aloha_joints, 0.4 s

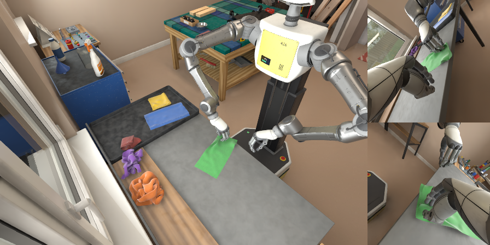R joints 82 35 -124 106 52 -5 16, 486 -2 25, 0 0 -100, -13 99 0, 18, tips 16 35 132, 24 69 134, 6 72 135, -11 70 132. L joints 58 71 -121 127 -39 -44 95, 433 214 71, 31 5 -95, -64 75 -17, 6, tips 17 -39 134, 25 -61 136, 6 -62 135, -11 -62 131. Torso joints 792. Base. Camera 1138 607 1061, -37 -59 -72, -81 59 -7
[1.014, 1.237, -2.118, 2.216, -0.680, -0.773, 1.661, 0.06, 0.017, -0.039, 0.134, 0.025, -0.061, 0.136, 0.006, -0.062, 0.135, -0.011, -0.062, 0.131, 1.423, 0.607, -2.159, 1.858, 0.906, -0.081, 0.273, 0.18, 0.016, 0.035, 0.132, 0.024, 0.069, 0.134, 0.006, 0.072, 0.135, -0.011, 0.070, 0.132, 0.792, 0.000, 0.000, 0.000]

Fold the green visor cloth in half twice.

[1.014, 1.237, -2.118, 2.216, -0.680, -0.774, 1.660, 0.06, 0.017, -0.040, 0.134, 0.025, -0.061, 0.136, 0.006, -0.061, 0.135, -0.011, -0.062, 0.132, 1.439, 0.585, -2.165, 1.852, 0.913, -0.081, 0.275, 0.27, 0.015, 0.029, 0.135, 0.025, 0.073, 0.135, 0.006, 0.073, 0.136, -0.011, 0.074, 0.132, 0.792, 0.000, 0.000, 0.000]
